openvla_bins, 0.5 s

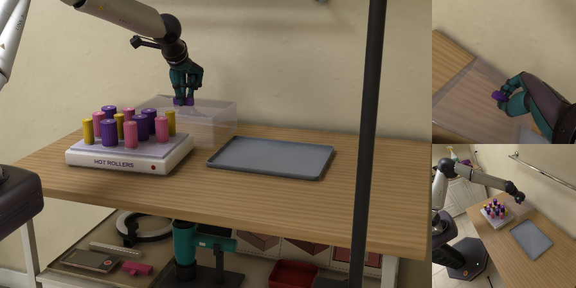R -91 -121 1496, 2 94 34, 36 -32 87, 10, tips 15 36 124, 23 60 125, 5 60 125, -10 41 57, -21 40 52. Base. Camera 488, -2 -94 -34

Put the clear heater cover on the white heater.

128 85 114 128 128 128 0 128 128 128 128 128 128 128 128 128 128 129 128 128 129 127 128 128 128
